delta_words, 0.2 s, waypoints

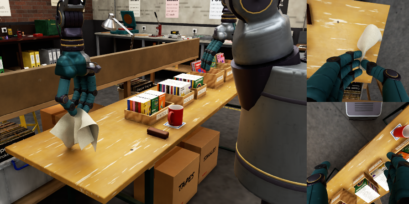R 411 291 1499, 0 100 0, -98 0 -20, 202, tips 0 -119 232, 37 116 235, 0 116 235, -37 116 235. L -300 375 991, -1 100 1, -46 0 -89, 0, tips 0 25 228, 37 4 230, 0 -3 234, -37 6 229. Camera 580, 0 33 94, 100 -1 0

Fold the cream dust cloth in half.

R left 1 tipaway 0t500500500i500500500m500500500r500500500 L left 3 up 4 near 6 tipaway 0 close 1t500489496i500502499m500510496r500501499
